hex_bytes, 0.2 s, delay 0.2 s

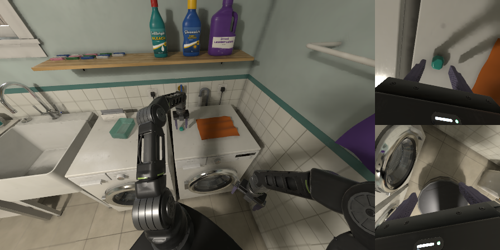R 304 758 213, 0 100 0, 74 0 -67, 110. L -46 675 688, 0 100 0, 99 0 16, 62. Camera 1562, 0 69 72, 100 0 0

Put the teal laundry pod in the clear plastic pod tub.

80080080080080080000080580582E800800800703
